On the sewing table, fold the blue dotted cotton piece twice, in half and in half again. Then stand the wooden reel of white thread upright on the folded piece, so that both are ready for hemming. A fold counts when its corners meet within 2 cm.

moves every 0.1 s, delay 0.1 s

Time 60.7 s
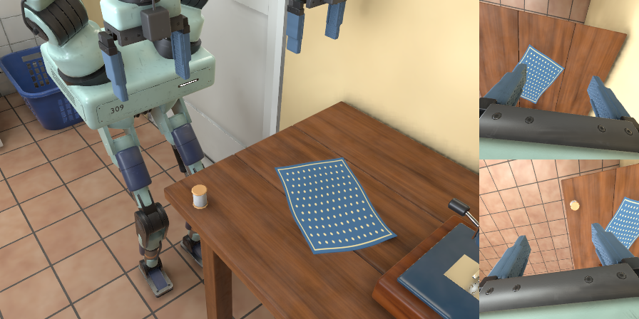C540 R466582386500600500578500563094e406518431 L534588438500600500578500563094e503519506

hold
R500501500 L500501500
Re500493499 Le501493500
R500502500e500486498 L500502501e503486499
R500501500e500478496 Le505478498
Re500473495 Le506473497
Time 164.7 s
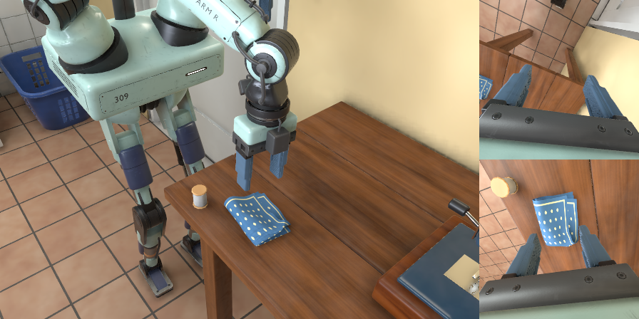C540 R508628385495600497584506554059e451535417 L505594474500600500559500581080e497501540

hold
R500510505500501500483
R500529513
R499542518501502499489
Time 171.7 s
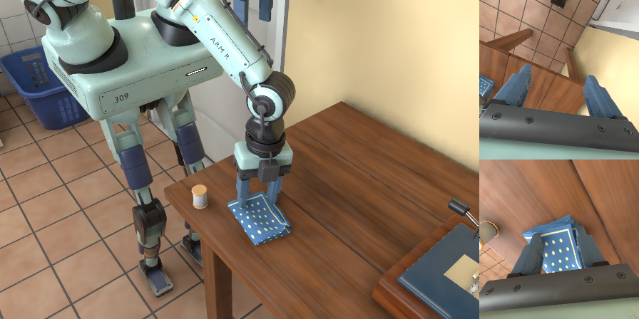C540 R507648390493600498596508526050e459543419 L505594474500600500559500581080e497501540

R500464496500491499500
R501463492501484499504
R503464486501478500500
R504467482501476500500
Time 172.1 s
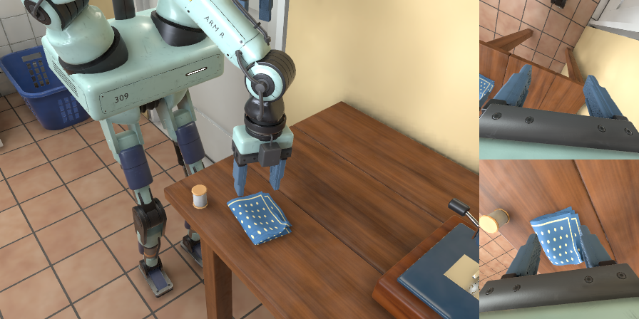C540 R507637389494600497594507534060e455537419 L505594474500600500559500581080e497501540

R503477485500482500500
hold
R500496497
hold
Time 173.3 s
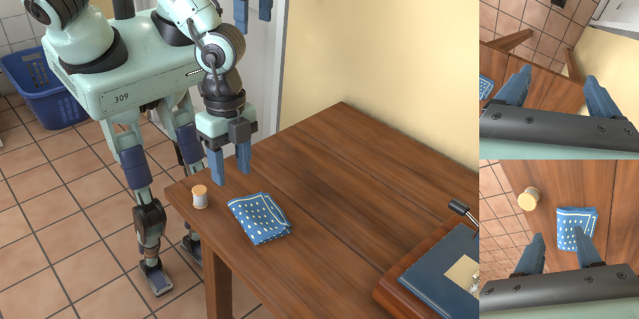C540 R492629388509598485578503563046e441521420 L505594474500600500559500581080e497501540

R450503518490490488500e482471530
R463502515493492491500e493480527
R478501511
hold
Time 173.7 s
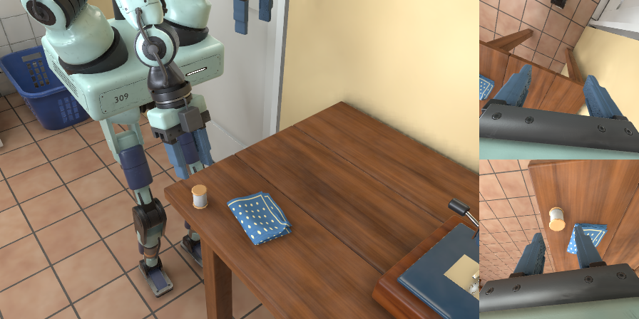C540 R478630393522595476572501570046e433511429 L505594474500600500559500581080e497501540

hold
hold
hold
R502509497
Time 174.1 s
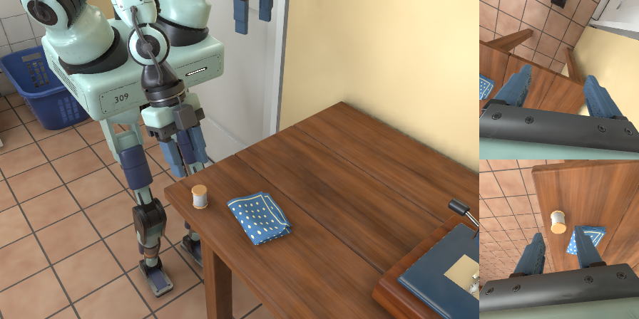C540 R476630394525594476570500571046e433509431 L505594474500600500559500581080e497501540

R505517493
R507524491
R508525490
R507525492
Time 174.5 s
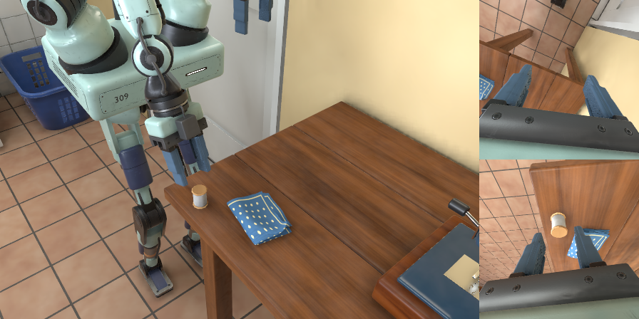C540 R477635392524594476570500571046e437512430 L505594474500600500559500581080e497501540

R507524493
R506523494
R506521495
R504515496
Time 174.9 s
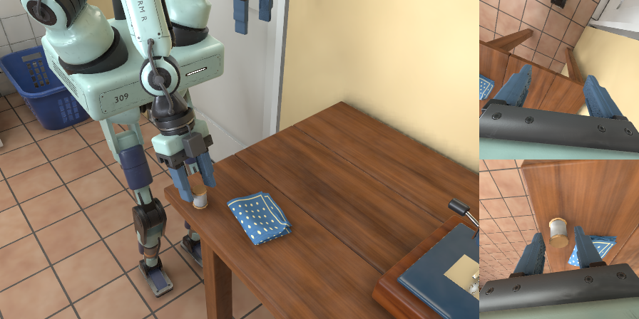C540 R480643390524594476570500571046e446519429 L505594474500600500559500581080e497501540

hold
hold
hold
hold
R500500501500500500493
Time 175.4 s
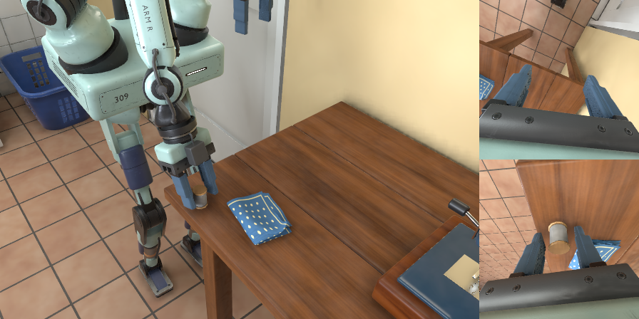C540 R480646389524594476570500571046e449522428 L505594474500600500559500581080e497501540

hold
R500500500500500500493
R500500500
R500500500500500500493
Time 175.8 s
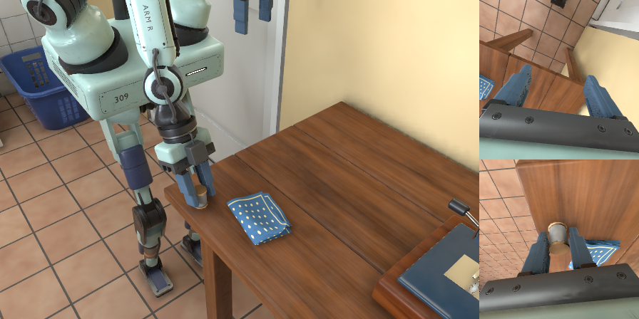C540 R480646389524594476570500571032e449522428 L505594474500600500559500581080e497501540

hold
R500500500500500500493
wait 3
R505487499
R513475498
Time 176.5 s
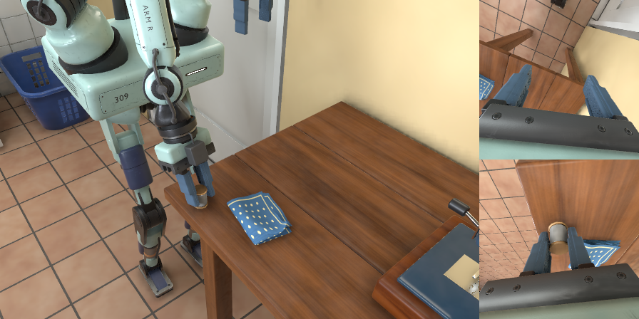C540 R480646389524594476570500571028e449522428 L505594474500600500559500581080e497501540

R529463494
R543460492
R554467489
R558478488
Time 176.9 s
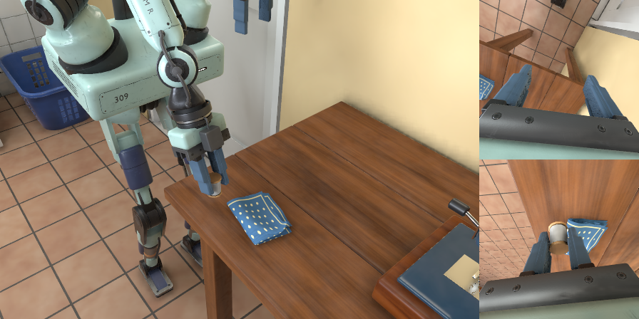C540 R487637388524594476570500571028e440518424 L505594474500600500559500581080e497501540

R554495490
R547507492
R531510495
R517507497
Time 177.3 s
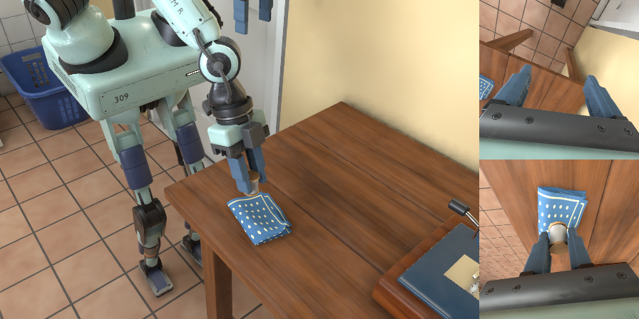C540 R506633385524594476570500571028e442524419 L505594474500600500559500581080e497501540

R506503499500500499500
R501501500
R500500500
hold
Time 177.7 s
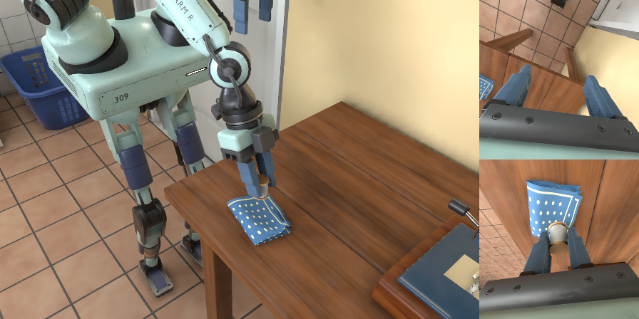C540 R509634384525594476570500571028e445527418 L505594474500600500559500581080e497501540

R500505500
R500515500
R500522500
R500524500
R500521500
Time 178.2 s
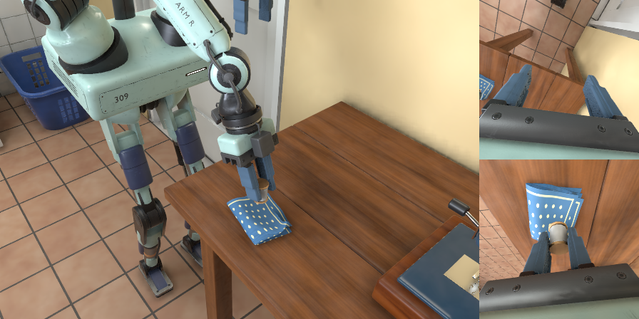C540 R509637384525594476570499571028e447528418 L505594474500600500559500581080e497501540

R500517500
R500512500
hold
R500503500500500500516
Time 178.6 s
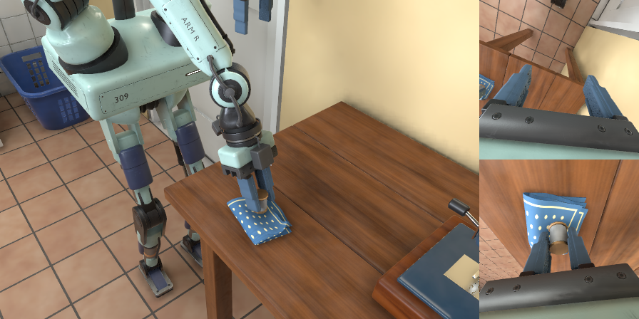C540 R509644384525594476570500571028e450532418 L505594474500600500559500581080e497501540

hold
R500500500
hold
R499496501500500500503
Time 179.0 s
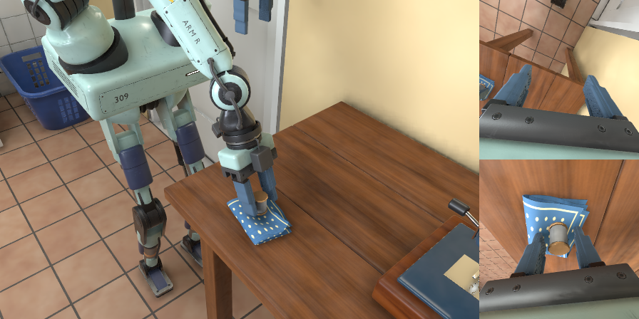C540 R509644384525594476570500571044e450532418 L505594474500600500559500581080e497501540

R497489503
R495480505500500500505e488485502
R493473507e483480503
R492467508500500500514
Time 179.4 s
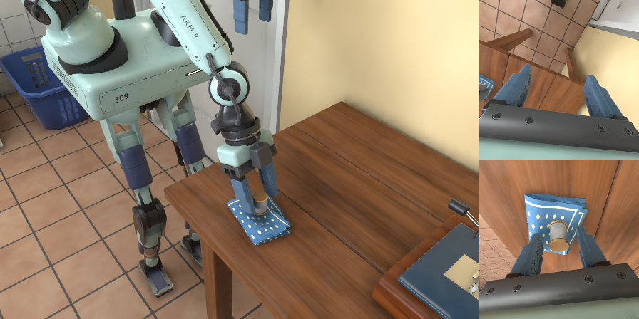C540 R508642385525594476570500571052e449530419 L506594474500600500559500581080e497501540

R491462509
R491455510500500500514
R490449511
R490454509
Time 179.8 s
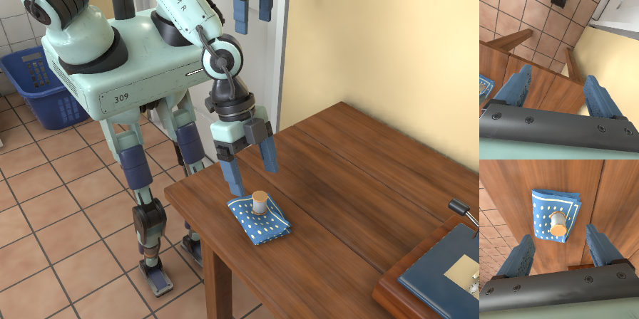C540 R506630387525594476570499571080e442522421 L505594474500600500559500581080e497501540

R494470506
hold
hold
R500499500
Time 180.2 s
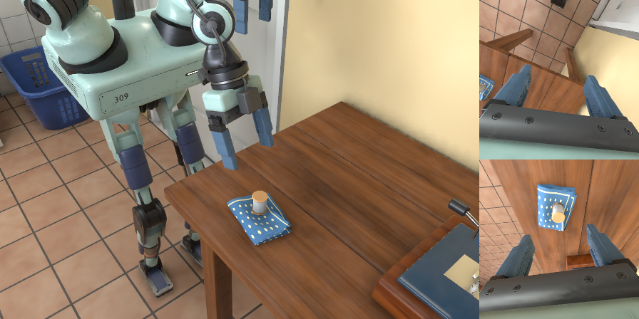C540 R503618390525594476570500571080e435515423 L505594474500600500559500581080e497501540

hold
hold
hold
hold
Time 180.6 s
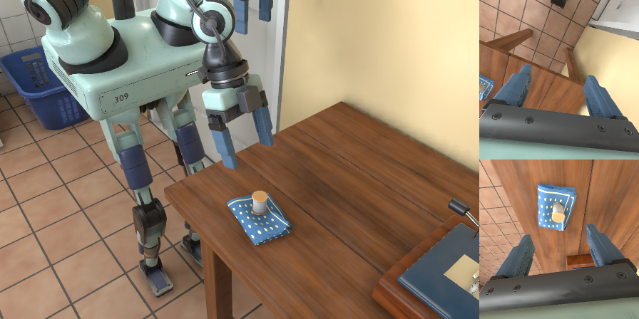C540 R503618390525594476570500571080e434515423 L505594474500600500559500581080e497501540

hold
hold
hold
hold
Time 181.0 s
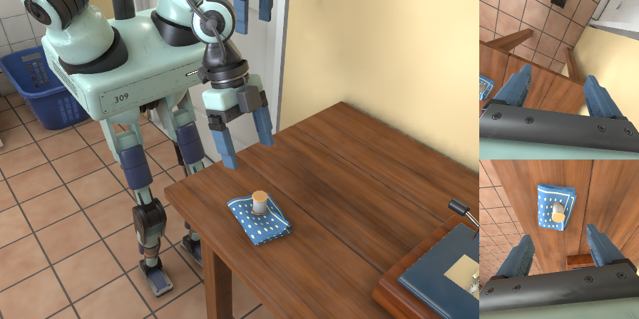C540 R503618390525594476570500571080e434515423 L505594474500600500559500581080e497501540

hold
hold
hold
hold
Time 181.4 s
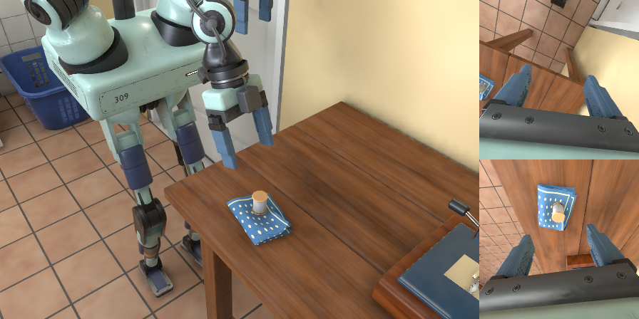C540 R503618390525594476570500571080e434515423 L505594474500600500559500581080e497501540

done
